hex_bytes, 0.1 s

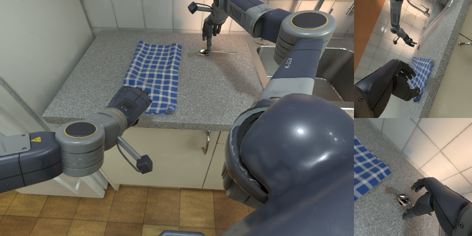R 134 402 757, 1 100 0, -6 0 100, 71, tips 15 3 127, 24 88 125, 6 90 125, -10 40 66, -22 39 60. L -110 382 334, -18 82 55, -56 37 -74, 32, tips 15 -23 124, 21 -70 126, 4 -70 125, -13 -70 121, -28 -73 109. Camera 469, 0 77 63, 100 0 0

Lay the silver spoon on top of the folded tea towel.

7FF81680D8088017F75F480080F8048007D58018007D1800800800800800800800800800800800800800A8E800800800800800800800800800800800800800800800
